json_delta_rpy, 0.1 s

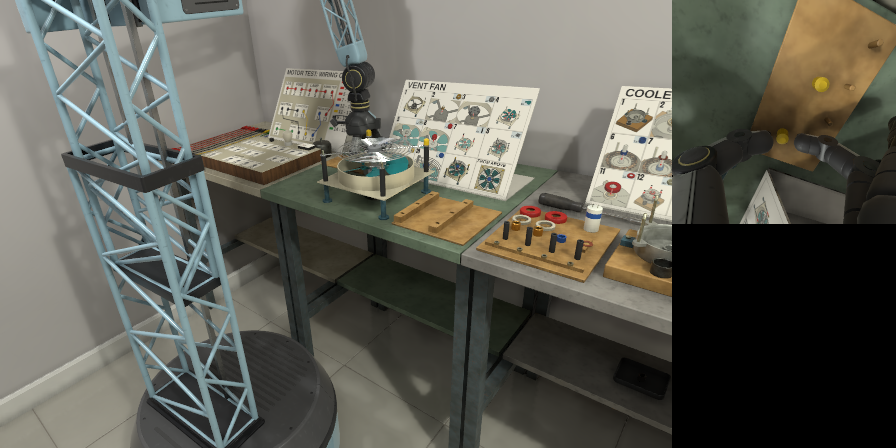R 623 -80 819, -1 0 -100, 96 27 -1, 23, tips 0 -25 158, 30 124 157, 0 22 160, -30 125 157. Camera -541 -924 1322, 68 58 -45, 61 -79 -8

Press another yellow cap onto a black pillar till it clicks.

{"arm": {"grip": 0.10, "thumb": {"thumb_x": 0.0, "thumb_y": 1.0, "thumb_z": 0.0}, "middle": {"middle_x": 0.0, "middle_y": -2.0, "middle_z": 0.0}}}
